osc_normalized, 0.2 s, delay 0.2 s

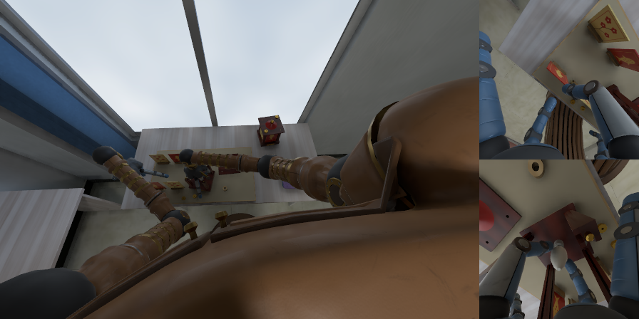R 529 98 841, 0 0 -100, 21 98 0, 38, tips 0 -29 179, 141 0 162, 0 29 179, -146 0 157. L 576 397 970, 0 0 -100, 95 -31 0, 24, tips 0 22 179, 145 0 158, 0 -21 179, -145 0 158. Camera 95 -20 1846, 41 -15 -90, -35 -94 0

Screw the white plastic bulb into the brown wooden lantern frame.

[0.000, 0.000, 0.000, 0.000, 0.000, 0.000, 0.84, 0.000, 0.021, -0.015, -0.009, 0.000, 0.008, 0.000, -0.032, -0.015, 0.015, 0.000, 0.012, 0.000, 0.000, 0.000, 0.000, 0.000, 0.000, 0.76, 0.000, 0.000, 0.000, 0.000, 0.000, 0.000, 0.000, 0.000, 0.000, 0.000, 0.000, 0.000]
